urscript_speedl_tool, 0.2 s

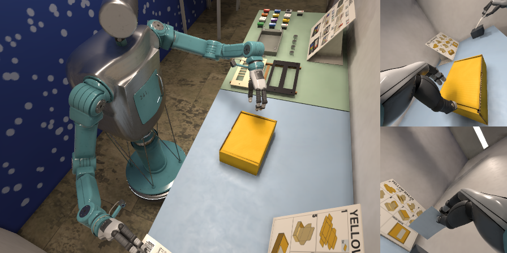R -207 643 133, 79 32 -53, 26 -95 -18, 0, tips 15 40 124, 21 51 125, 4 52 125. L 200 658 677, -9 96 -26, -24 23 94, 58, tips 15 -10 125, 21 -84 125, 4 -83 125. Base. Camera 1590, -8 75 65, 99 11 0

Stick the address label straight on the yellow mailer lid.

speedl(in_tool([0.175, 0.014, -0.012, 0.06, 0.02, 0.00]), a=5) # right
rq_move(254) # right
set_thumb([0.000, 0.000, 0.000]) # right
set_index([0.000, 0.000, 0.000]) # right
set_middle([0.000, 0.000, 0.000]) # right
speedl(in_tool([-0.007, -0.033, 0.011, -0.06, -0.09, 0.02]), a=5) # left
rq_move(151) # left
set_thumb([-0.001, -0.023, 0.000]) # left
set_index([0.000, 0.034, 0.000]) # left
set_middle([0.000, 0.039, 0.000]) # left
set_base([0.000, 0.000, 0.00])
